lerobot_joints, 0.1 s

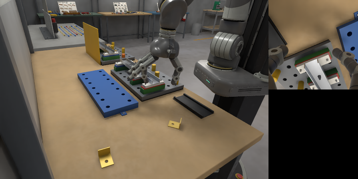R joints -31 0 -10 130 -16 54 11, 422 135 978, 7 1 -100, 100 -6 7, 97, tips 0 -67 176, 30 124 157, 0 53 178, -30 125 157. Torso joints 699. Base. Camera 614 757 1282, -12 -87 -48, -99 12 3
{"j1.pos": -30.8, "j2.pos": -0.4, "j3.pos": -9.7, "j4.pos": 129.6, "j5.pos": -15.7, "j6.pos": 54.5, "j7.pos": 11.0, "grip.pos": 63, "thumb_x.pos": 0.0, "thumb_y.pos": -67.1, "thumb_z.pos": 176.3, "index_x.pos": 30.3, "index_y.pos": 124.3, "index_z.pos": 156.9, "middle_x.pos": 0.0, "middle_y.pos": 52.9, "middle_z.pos": 178.1, "ring_x.pos": -30.3, "ring_y.pos": 124.8, "ring_z.pos": 156.8, "t1.pos": 699.0, "forward.pos": 0.0, "left.pos": 0.0, "turn_left.pos": 0.0}

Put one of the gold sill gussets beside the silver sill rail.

{"j1.pos": -34.6, "j2.pos": 0.9, "j3.pos": -5.4, "j4.pos": 129.0, "j5.pos": -16.9, "j6.pos": 53.8, "j7.pos": 27.2, "grip.pos": 51, "thumb_x.pos": 0.0, "thumb_y.pos": -57.5, "thumb_z.pos": 176.3, "index_x.pos": 30.3, "index_y.pos": 124.4, "index_z.pos": 156.8, "middle_x.pos": 0.0, "middle_y.pos": 40.8, "middle_z.pos": 178.1, "ring_x.pos": -30.3, "ring_y.pos": 124.6, "ring_z.pos": 157.1, "t1.pos": 699.0, "forward.pos": 0.1, "left.pos": 0.0, "turn_left.pos": 0.0}
